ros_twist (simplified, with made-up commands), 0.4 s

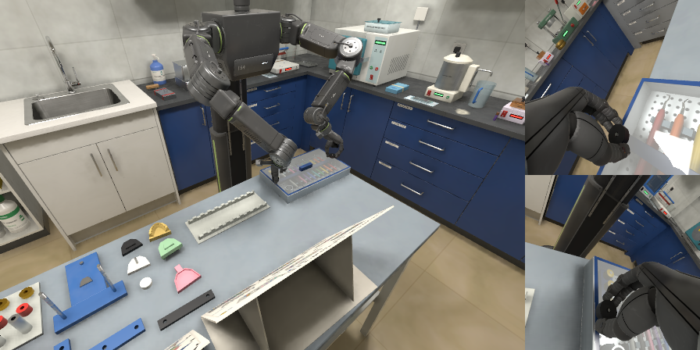R 440 -140 55, 0 0 -100, -81 59 0, 23, tips 12 20 105, 20 55 106, 5 55 106, -8 34 56, -18 33 50. L 467 164 55, 0 0 -100, -58 -82 0, 22, tips 13 -20 105, 20 -54 106, 6 -55 105, -8 -34 56, -18 -33 50. Base. Camera 1024 -654 647, -63 49 -60, 61 79 0

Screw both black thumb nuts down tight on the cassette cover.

right_twist: {linear: {x: -0.001, y: 0.000, z: -0.002}, angular: {x: 0.00, y: 0.00, z: -0.76}}
right_gripper: {position: 0.004}
right_thumb: {thumb_x: 0.008, thumb_y: 0.059, thumb_z: -0.020}
right_index: {index_x: -0.004, index_y: -0.023, index_z: -0.009}
right_middle: {middle_x: 0.000, middle_y: -0.029, middle_z: -0.013}
right_ring: {ring_x: 0.000, ring_y: 0.000, ring_z: -0.007}
right_little: {little_x: 0.002, little_y: 0.000, little_z: -0.005}
left_twist: {linear: {x: 0.003, y: 0.000, z: 0.000}, angular: {x: 0.00, y: 0.00, z: -0.77}}
left_gripper: {position: 0.004}
left_thumb: {thumb_x: 0.005, thumb_y: -0.051, thumb_z: -0.018}
left_index: {index_x: -0.003, index_y: 0.027, index_z: -0.010}
left_middle: {middle_x: 0.001, middle_y: 0.024, middle_z: -0.012}
left_ring: {ring_x: 0.000, ring_y: 0.000, ring_z: -0.007}
left_little: {little_x: 0.002, little_y: 0.000, little_z: -0.007}
cmd_vel: {linear: {x: 0.000, y: 0.000}, angular: {z: 0.000}}
